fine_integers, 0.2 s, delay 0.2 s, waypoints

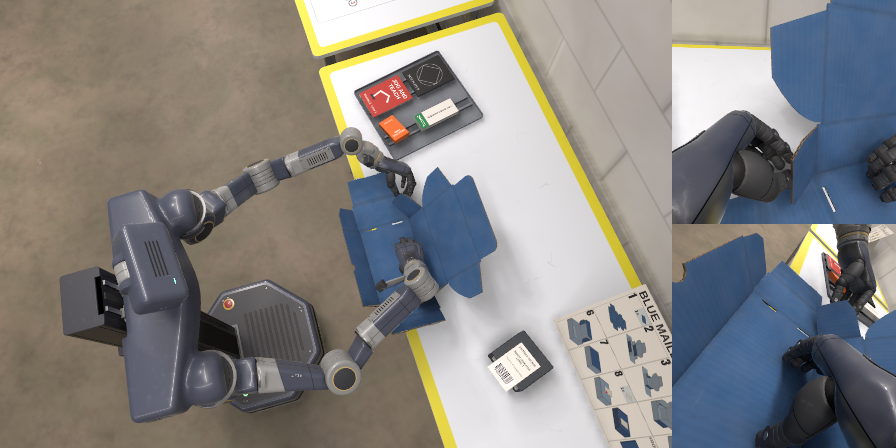R 613 8 816, 1 1 -100, 4 100 1, 88, tips 15 -5 124, 21 98 125, 4 98 125, -13 99 122, -28 99 105. L 670 202 852, -1 -70 -71, -100 1 0, 4, tips 11 -38 124, 21 -57 126, 4 -57 125, -12 -57 122, -37 -58 109. Base. Camera 468 -374 2353, -1 34 -94, 96 -25 -10
61283,833,81649,704,31267,191,8815,1520,-497,12406,2128,9818,12528,418,9818,12516,-1266,9932,12166,-2813,9941,10499,66985,20244,85189,17544,-17679,7236,422,1067,-3778,12354,2115,-5676,12569,372,-5725,12529,-1240,-5748,12160,-3663,-5751,10858,0,0,0

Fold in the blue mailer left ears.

61136,742,80676,847,31436,-377,9186,1522,-504,12408,2131,9827,12525,203,10467,12617,-1260,9914,12168,-2809,9941,10532,67210,20424,85008,17502,-17755,7189,550,2382,-3582,12550,2139,-5639,12523,371,-5712,12522,-1204,-5722,12130,-3860,-5559,10816,-6,-50,-4
